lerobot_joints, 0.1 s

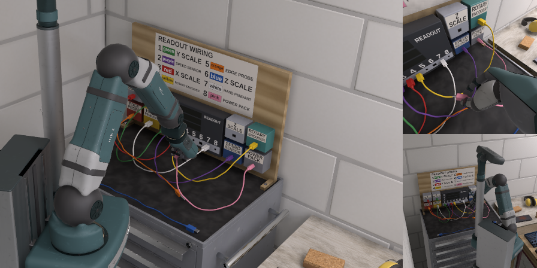R joints -70 22 117 14 85, 210 517 109, -46 50 -73, 86 4 -51, 0, tips 16 36 125, 21 58 126, 5 40 64. Torso joints 732. Base. Camera 471 -1155 1118, -10 87 -48, 99 15 6
{"j1.pos": -70.1, "j2.pos": 21.7, "j3.pos": 117.5, "j4.pos": 13.8, "j5.pos": 85.1, "grip.pos": 0, "thumb_x.pos": 16.1, "thumb_y.pos": 36.4, "thumb_z.pos": 125.0, "index_x.pos": 21.4, "index_y.pos": 58.4, "index_z.pos": 125.9, "middle_x.pos": 5.1, "middle_y.pos": 39.9, "middle_z.pos": 63.8, "t1.pos": 732.3, "forward.pos": 0.0, "left.pos": 0.0, "turn_left.pos": 0.0}

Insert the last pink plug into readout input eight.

{"j1.pos": -69.9, "j2.pos": 21.9, "j3.pos": 117.2, "j4.pos": 14.2, "j5.pos": 86.0, "grip.pos": 0, "thumb_x.pos": 19.8, "thumb_y.pos": 51.6, "thumb_z.pos": 119.9, "index_x.pos": 20.3, "index_y.pos": 46.2, "index_z.pos": 121.5, "middle_x.pos": 5.0, "middle_y.pos": 39.5, "middle_z.pos": 64.4, "t1.pos": 732.3, "forward.pos": -0.1, "left.pos": 0.0, "turn_left.pos": 0.0}
